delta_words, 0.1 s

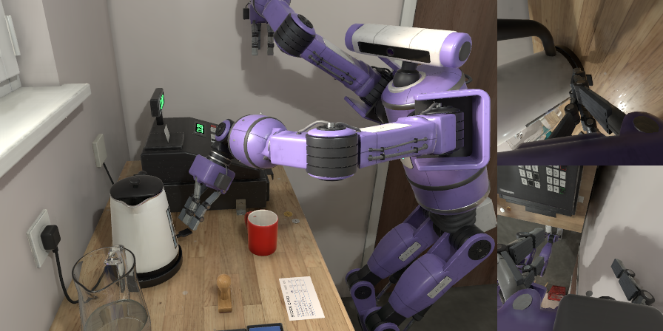R 41 210 1417, 0 100 0, -10 0 99, 128. L -158 549 838, -46 81 -37, 62 59 51, 0. Camera 628, 0 43 91, 100 0 0

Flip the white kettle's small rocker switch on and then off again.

R right 0 open 1 L left 1 down 18 near 1 open 1
